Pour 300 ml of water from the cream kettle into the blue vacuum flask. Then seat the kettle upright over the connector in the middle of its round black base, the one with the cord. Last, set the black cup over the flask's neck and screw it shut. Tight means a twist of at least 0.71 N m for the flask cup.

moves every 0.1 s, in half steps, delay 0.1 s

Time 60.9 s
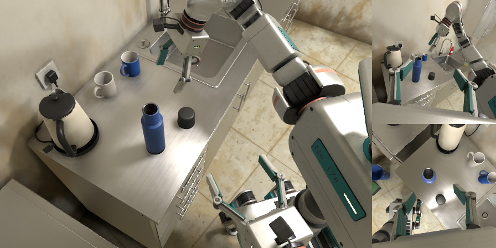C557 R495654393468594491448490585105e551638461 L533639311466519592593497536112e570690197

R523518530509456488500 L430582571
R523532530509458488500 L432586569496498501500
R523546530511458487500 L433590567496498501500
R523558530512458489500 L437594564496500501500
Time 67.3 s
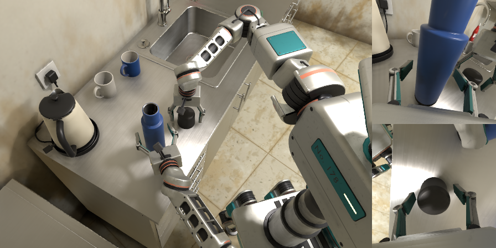C557 R509741413500600500400500505105e565669476 L479723385466527590593500536112e552694260

hold
R500500500500500500460 L500500500500500500460
R500500500500500500460 L500500500500500500460
R500500500500500500460 L500500500500500500460
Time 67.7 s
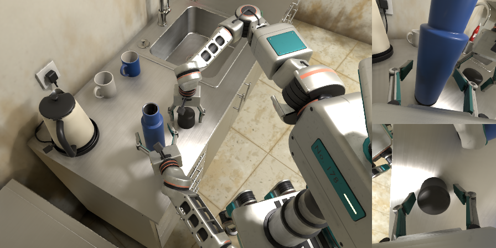C557 R509741413500600500400500505105e565669476 L479723385466527590593500536112e552694260

R500500500500500500460 L500500500500500500460
R500500500500500500460 L500500500500500500460
R500500500500500500490 L500500500500500500460
R500500500500500500490 L500500500500500500460
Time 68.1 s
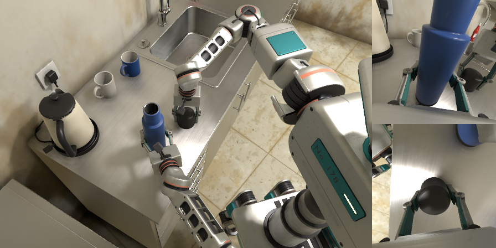C557 R509741413500600500400500505071e565669476 L478723385466527590593500536072e552694260

R500500500500500500490 L500500500500500500490
L500500500500500500490
L500500500500500500490
hold
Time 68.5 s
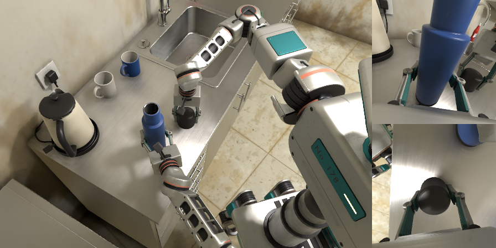C557 R509741413500600500400500505071e565669476 L479723385466527590593500536071e552694260

hold
hold
hold
R500490500
